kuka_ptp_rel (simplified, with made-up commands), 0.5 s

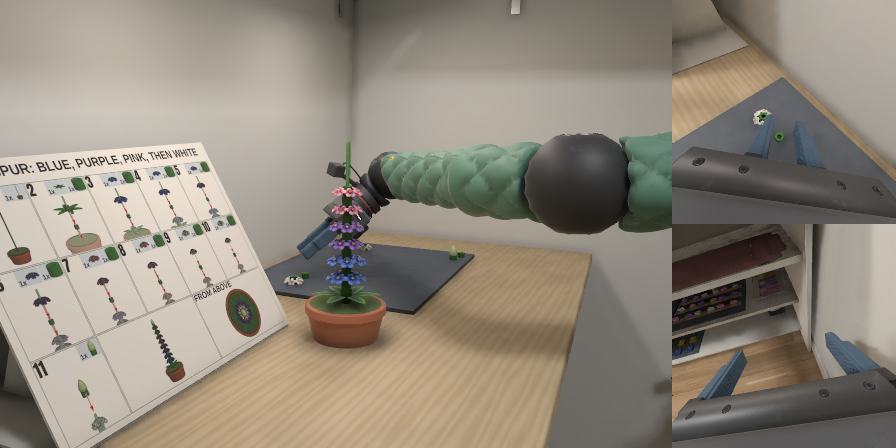R joints -35 -1 0 143 1 -50 -1, 454 -242 565, 84 0 -54, 0 -100 0, 110. L joints 87 22 -93 68 38 -85 -88, 1082 182 822, 57 51 -64, 66 -75 0, 29. Torso joints 481. Base. Camera 492 1173 1082, 46 -87 -18, -88 -47 1

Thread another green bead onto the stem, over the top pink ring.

R: PTP_REL {A1 -0.01, A2 0.00, A3 0.00, A4 -0.05, A5 0.00, A6 0.06, A7 0.00}
L: PTP_REL {A1 -1.28, A2 -0.38, A3 -1.25, A4 -0.77, A5 -0.54, A6 1.51, A7 1.40}
